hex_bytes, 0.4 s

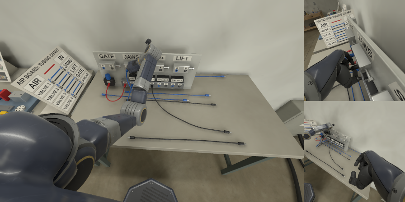R 573 243 48, -40 90 19, -13 -26 96, 10, tips 17 29 106, 18 64 108, 6 44 74, -10 40 66, -21 39 59. L -105 473 650, 2 91 42, 100 0 -5, 8, tips 17 -31 107, 18 -64 108, 7 -45 64, -10 -43 57, -22 -41 52. Base. Head 24 50. Camera 1514, 0 77 64, 100 0 0

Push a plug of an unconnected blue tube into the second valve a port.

800800800800800800E6E8008008008008008008008008008008008008008008007FB7FB7EB800800800E5680C7FA7F380B80C8058007FE83E80180A83980480A83C800800800800800
